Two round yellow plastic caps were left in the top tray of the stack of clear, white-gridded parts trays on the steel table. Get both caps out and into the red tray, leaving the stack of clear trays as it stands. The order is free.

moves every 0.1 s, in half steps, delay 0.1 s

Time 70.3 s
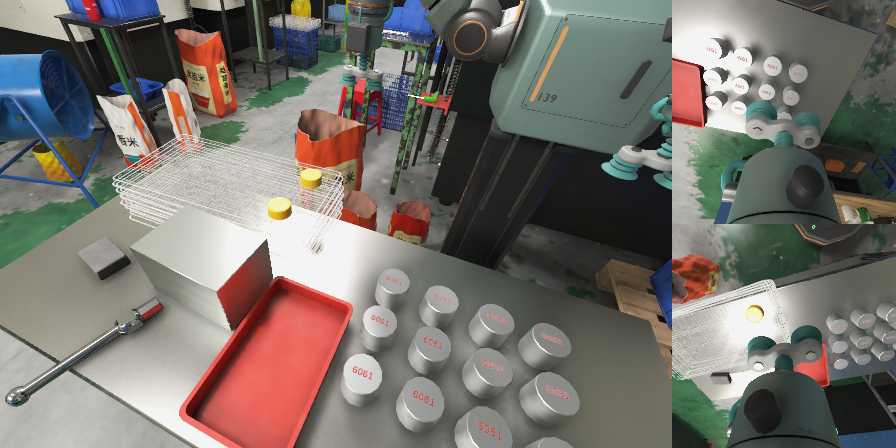C544 R511546387499600500592501461040e505479454 L582542315501600500591499460040e648467348

hold
R496512500
R487532500
R475556501e490512497
R463576502e485522495
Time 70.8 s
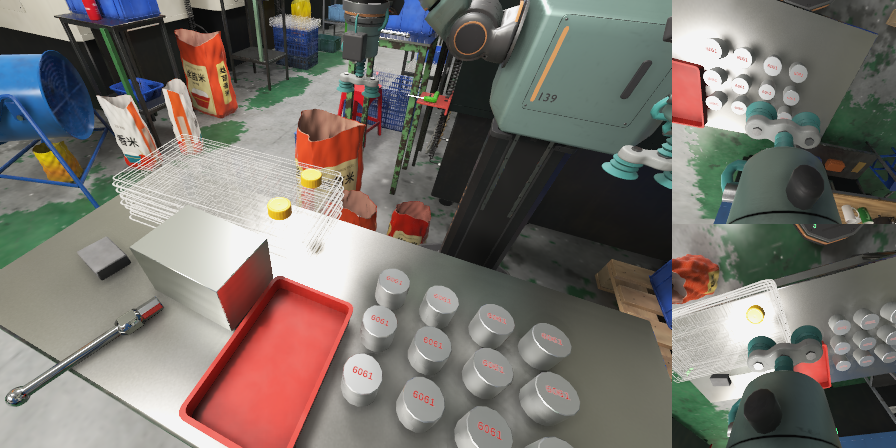C544 R508554387499600501592501461040e503481453 L582542315501600500591499460040e648467348

R459586501
R457592501
R457592501
R457592501499502502500
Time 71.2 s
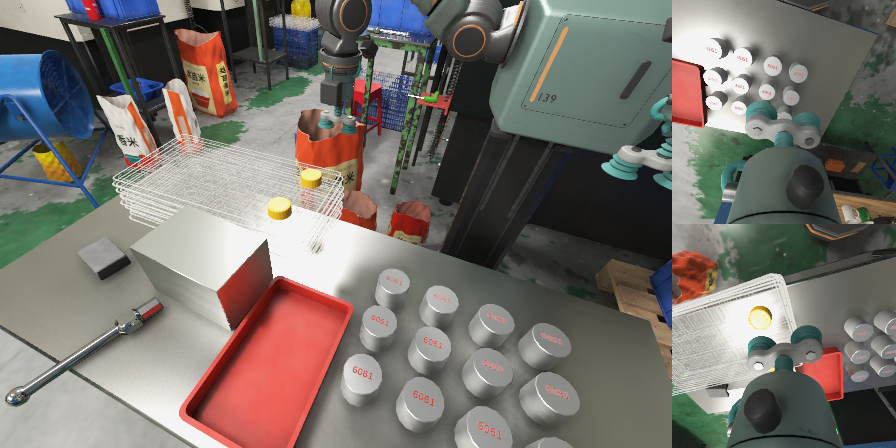C544 R499574387500600501592500461040e498490451 L582542315501600500591499460040e648467348

R462580501e473548491
R470562501e476546494
R481538502
R493516501
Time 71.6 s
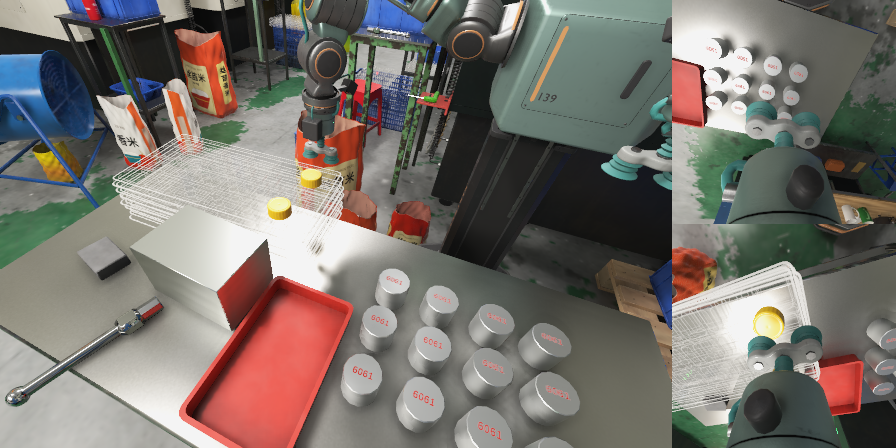C544 R493585387500600501592501460040e493498449 L582542315501600500591499460040e648467347

hold
hold
hold
hold
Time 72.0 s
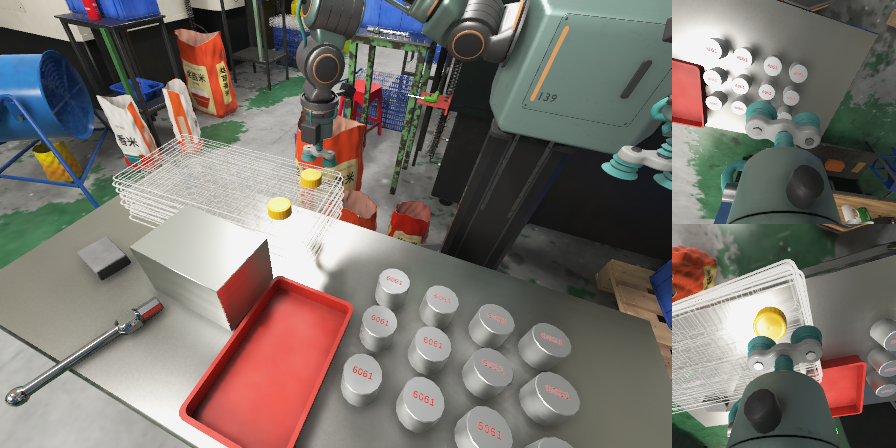C544 R493585387499600500592501460040e493498449 L582542315501600500591499460040e648467347

R503520499500500500460
R504538500
R503542499
R503536499
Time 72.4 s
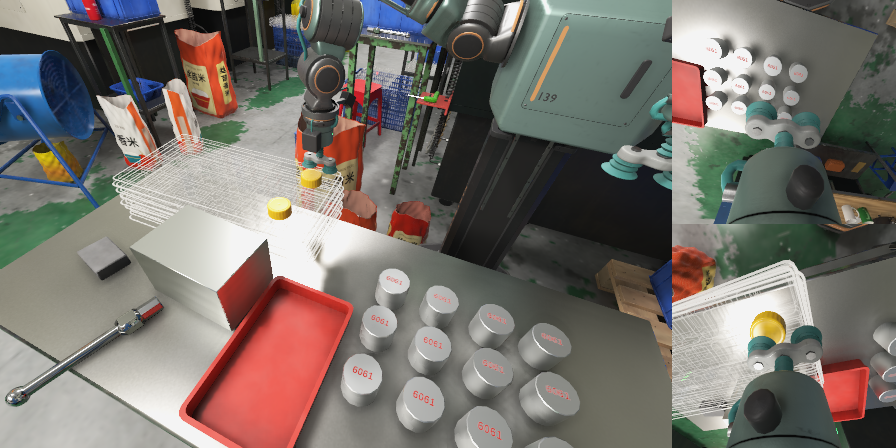C544 R494591387499600501592501460040e492500447 L582542315501600500591499460040e648467347

R502528501
R502520501
hold
R500502500
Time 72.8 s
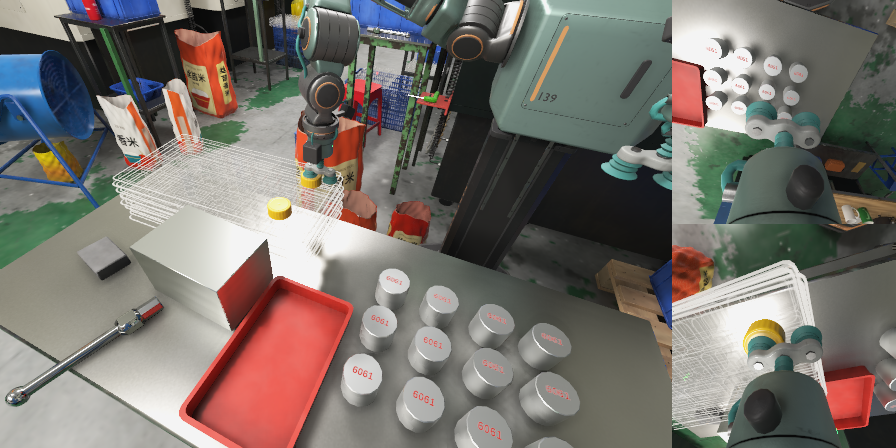C544 R494596387499600500592501460000e491502445 L582542315501600500591499460040e648467347

hold
hold
hold
hold
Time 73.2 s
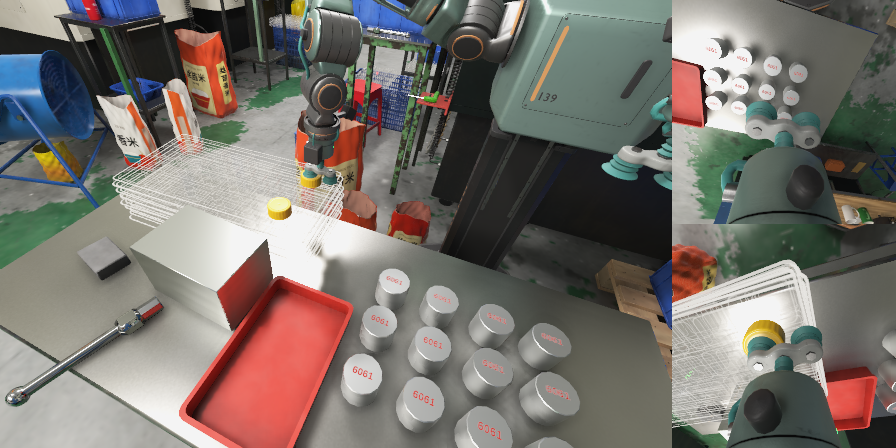C544 R494596387497600501592504461000e491501444 L582542315501600500591499460040e648467347

R501478498
R501458489
R498450465
R493454438
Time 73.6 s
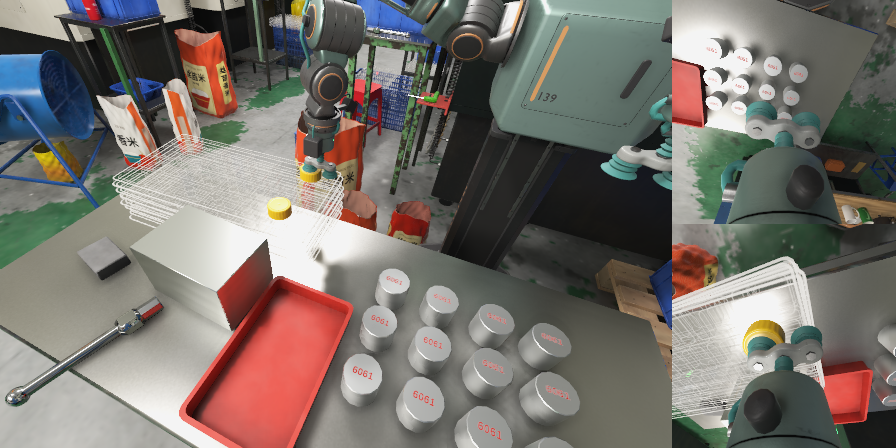C544 R493587382497600501592504460000e493497443 L582542315501600500591499460040e648467347

R490470410497500492500
R488488391e517488405
R488500386e518502399
R489502385e522508399
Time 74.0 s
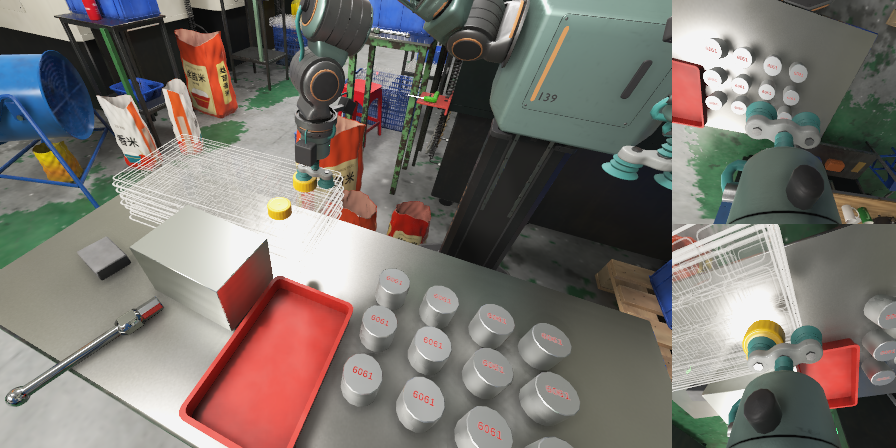C544 R491585363498600502592503460000e498492422 L582542315501600500591499460040e648467348

R488500386e529512400
R488502386e532518402
R488510386496498495500e535530401
R487524390e537544402
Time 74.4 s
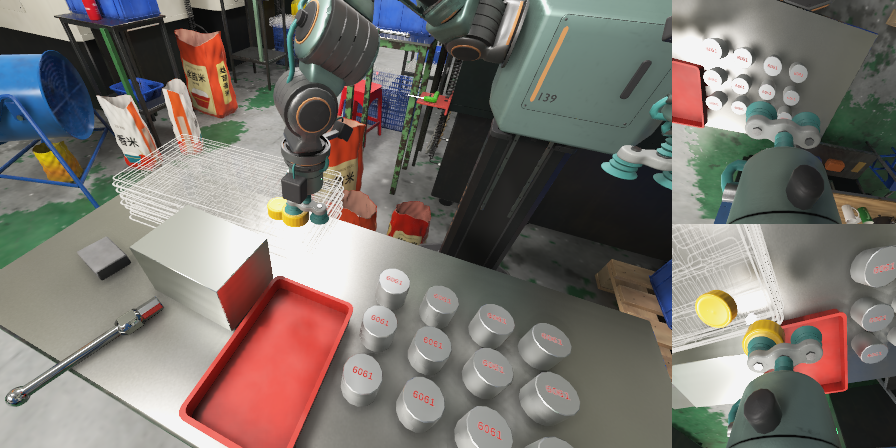C544 R489585339499600502592502460000e506495399 L582542315501600500591499460040e648467348

R488548404e532562411
R490572423e525576425
R492596449e515582445
R493606474e501584467
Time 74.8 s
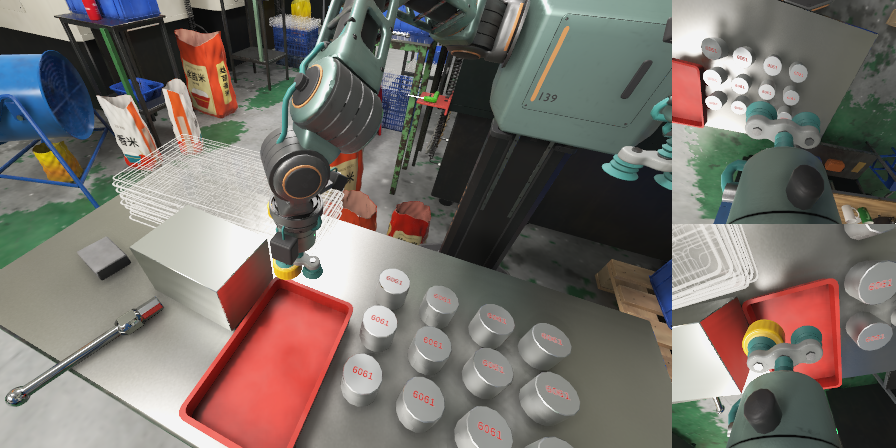C544 R488602321499600502592502461000e513510381 L582542315501600500591499460040e648467348

R495602493e492576485
R496590500e489566495
R496568503496500495500e492550498
R498550504e492538503
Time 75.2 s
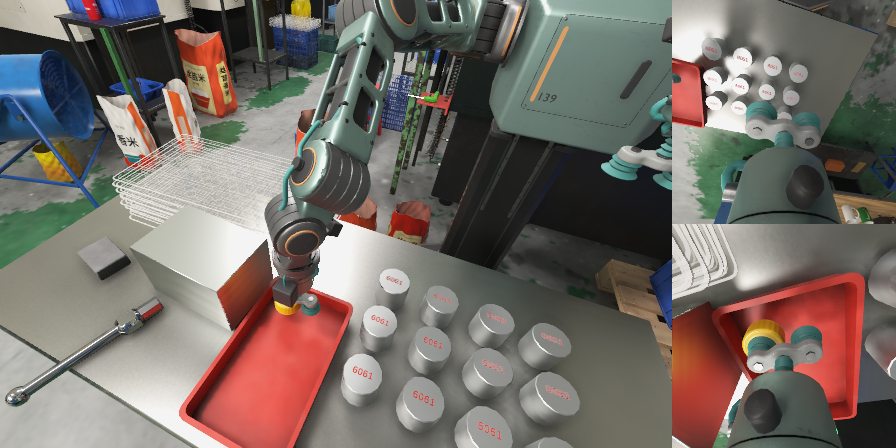C544 R487618320499600501592502461000e514524377 L582542315501600500591499460040e648467347

R499532502
R499520502
R499508502
R501504503496500494500
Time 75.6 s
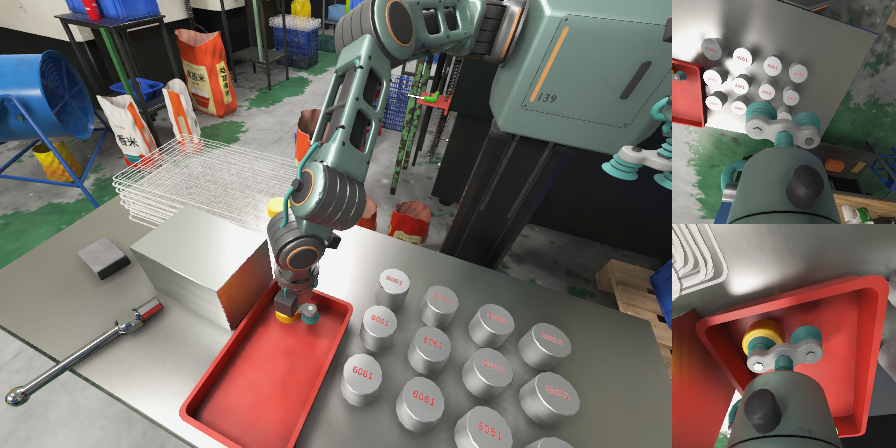C544 R487622320498600501592502460000e514527377 L582542315501600500591499460040e648467348

hold
hold
R499504502501500498530
hold
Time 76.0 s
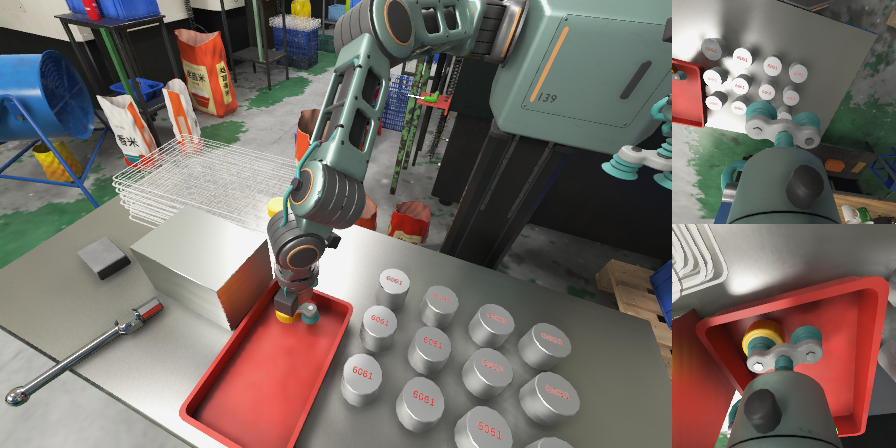C544 R487623320497600501592504461000e514527377 L582542315501600500591499460040e648467348

hold
hold
R500498500497500496500
R500478500
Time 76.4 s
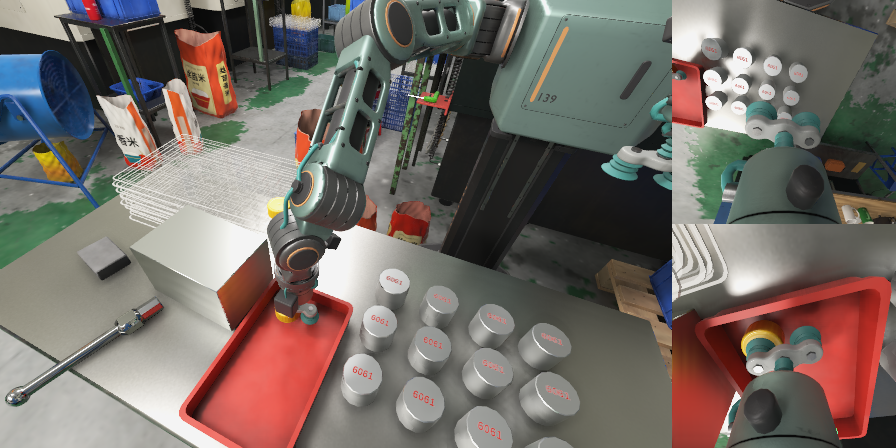C544 R487623321499600501592501460040e513527377 L582542315501600500591499460040e648467348

R500454500
R500424500
R502406501
R498396508
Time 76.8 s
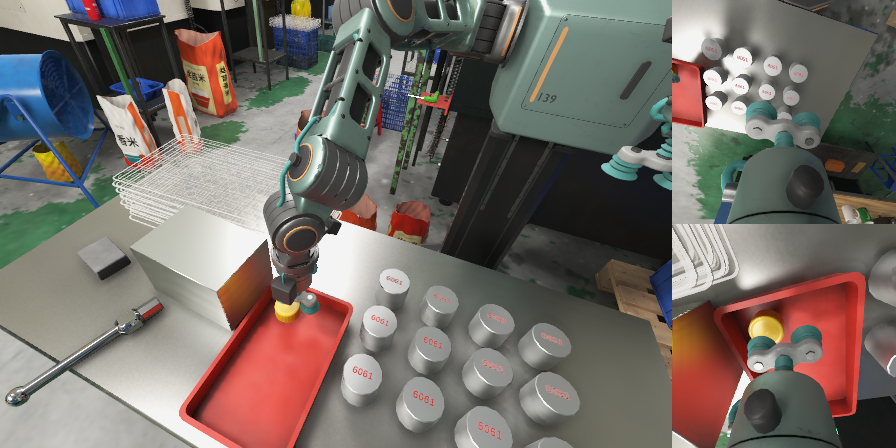C544 R487606321499600500592501461040e513517380 L582542315501600500591499460040e648467348

R493398519
R484408539
R475422557e474442559
R468446576
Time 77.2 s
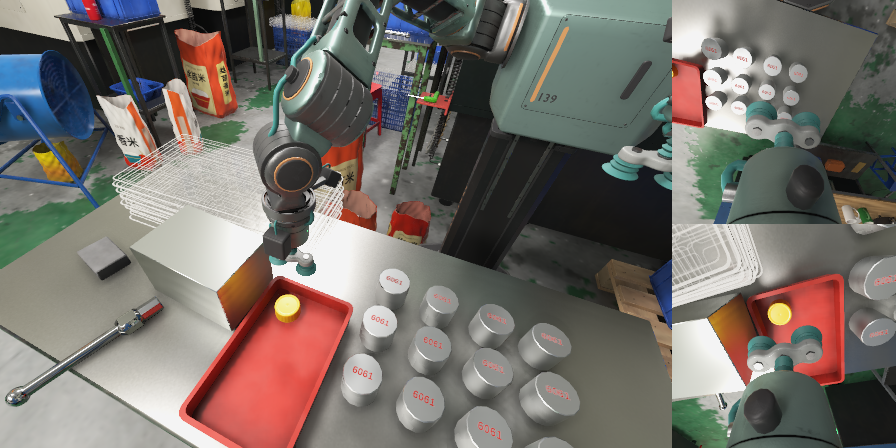C544 R484589328499600500592501461040e509502389 L582542315501600500591500460040e648467348

R464466589
R460484596
R460494596
R462500597
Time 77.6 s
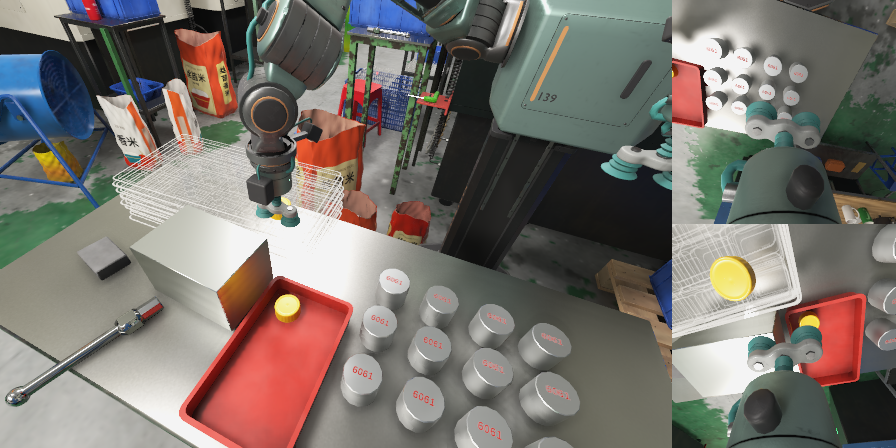C544 R476585348499600499592501461040e501496407 L582542315501600500591499460040e648467347

R463500594
R470500577
R475500557
R487500529
